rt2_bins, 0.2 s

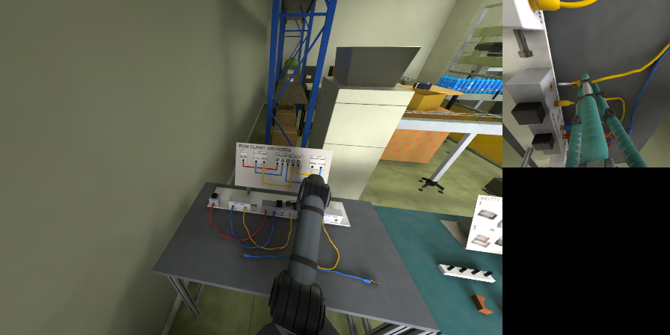R 645 8 49, 0 0 -100, -73 -69 0, 18. Base. Camera 27 183 860, 80 14 -58, 17 -99 0

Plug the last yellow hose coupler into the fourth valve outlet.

0 132 130 129 128 128 128 233 128 128 128
